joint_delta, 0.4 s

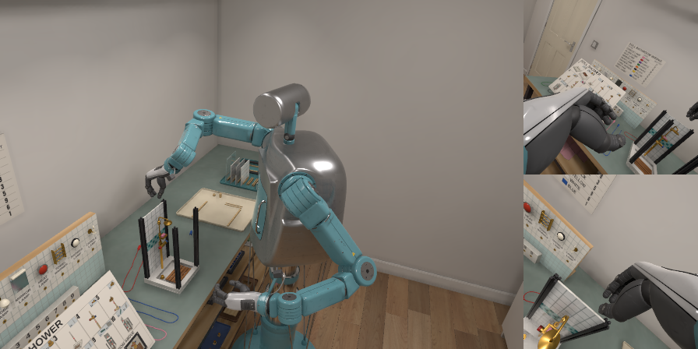R joints 100 25 -97 106 56 -98 107, 511 -115 360, 7 -5 -100, 88 -47 8, 12, tips 15 33 125, 21 60 125, 4 61 126. L joints -41 12 43 126 108 -57 5, 268 316 281, 36 -90 -26, -93 -38 0, 31, tips 15 -23 125, 21 -70 125, 4 -70 125. Torso joints 422. Base. Camera 333 1203 1125, -15 -88 -46, -99 14 6

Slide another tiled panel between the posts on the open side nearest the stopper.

R500502500503500499501501t500500500i500500500m500500500 L499499500502500500499499t500500500m500500500 B483451430
